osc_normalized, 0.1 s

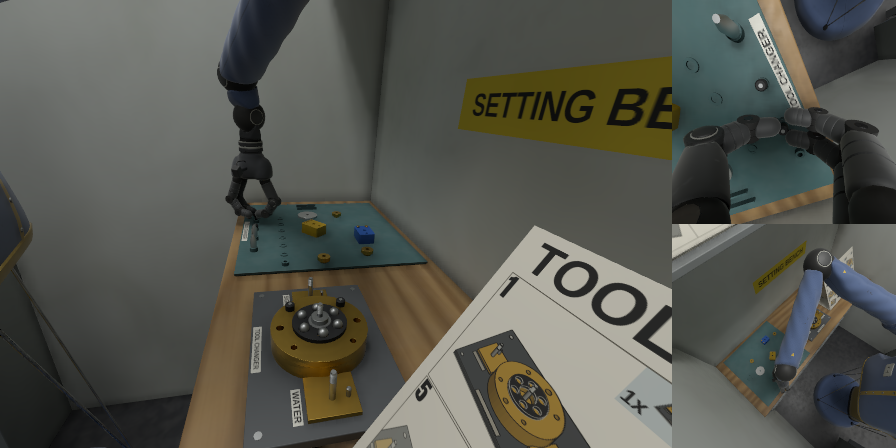R 617 141 28, 0 0 -100, -67 74 0, 4, tips 0 -16 159, 15 10 159, -15 13 161. Camera 394 -649 328, 49 79 -37, 86 -51 5

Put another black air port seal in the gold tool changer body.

[-0.005, -0.032, 0.061, 0.000, 0.000, 0.000, 1.00, 0.000, 0.000, 0.000, 0.000, 0.000, 0.000, 0.000, 0.000, 0.000]
